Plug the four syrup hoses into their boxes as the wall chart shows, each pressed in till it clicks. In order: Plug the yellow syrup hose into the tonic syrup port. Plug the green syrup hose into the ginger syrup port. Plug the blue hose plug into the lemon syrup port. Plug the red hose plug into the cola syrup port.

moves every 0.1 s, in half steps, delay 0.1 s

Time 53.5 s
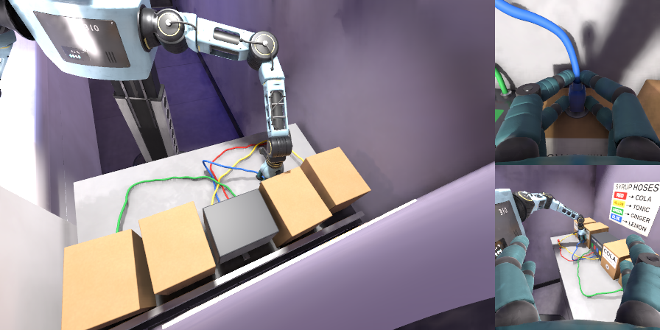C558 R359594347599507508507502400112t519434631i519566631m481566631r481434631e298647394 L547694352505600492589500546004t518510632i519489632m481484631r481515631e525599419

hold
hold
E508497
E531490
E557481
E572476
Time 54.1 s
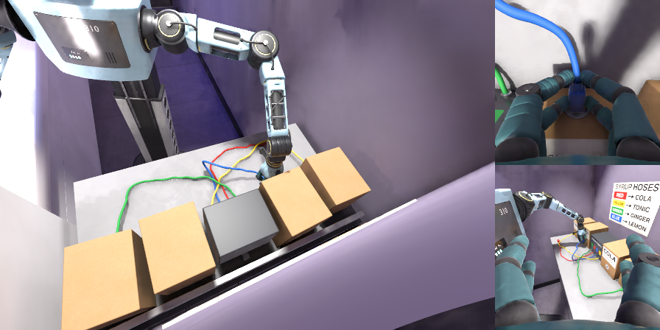C558 R359594347599507508508502400112t519434631i519566631m481566631r481434631e298647394 L547694352505600492588500547004t518510632i519489632m481484631r481515631e525599419

E564479
hold
hold
hold
hold
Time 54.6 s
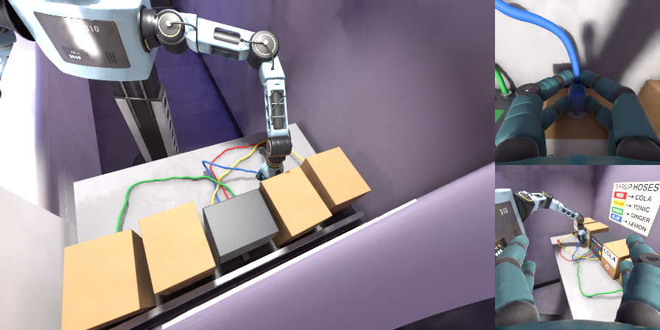C558 R359594347599507508508502400112t519434631i519566631m481566631r481434631e298647394 L547694352505600492588500547004t518510632i519489632m481484631r481515631e525599419

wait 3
Lt500466475i500545460m500544465r500456464
Lt500486490i500525483m500525486r500475485
Lt500515499i500489499m500493500r500508500
Lt500528500i500472500m500478501r500523501
Lt501531500i500468500m500474500r500525500
L498498503499500502500t500517500i500477500m500480500r500519500
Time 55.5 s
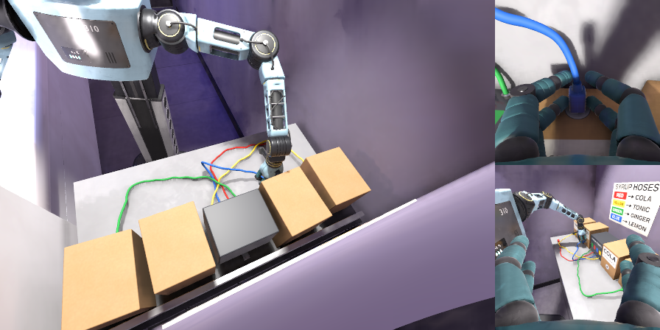C558 R359594347599507508508502400112t519434631i519566631m481566631r481434631e298647394 L547694352505600492589500546038t518529631i519475631m481473631r481528631e525599419

Lt500505500i500492500m500492500r500507500
Lt500499500m500499500r500501500
L499490506t500499500i500501500
L495472518
L490454533499496497500
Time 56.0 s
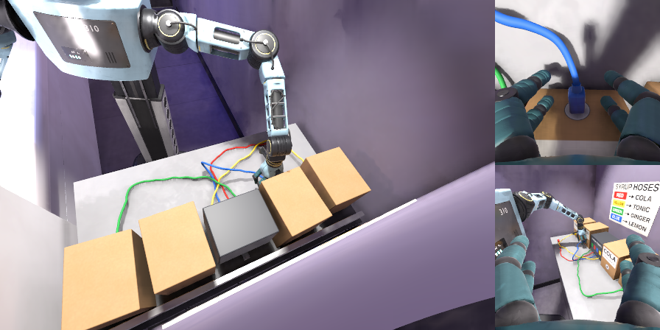C558 R359594347599507508508502400112t519434631i519566631m481566631r481434631e298647394 L547693353504600491589500546062t518539631i519461631m481461631r481539631e525598420

L489444551499488495500
L490448561498478492500
L494462563494468487500e491456564
L496478560489464482500
L499492555485462478500
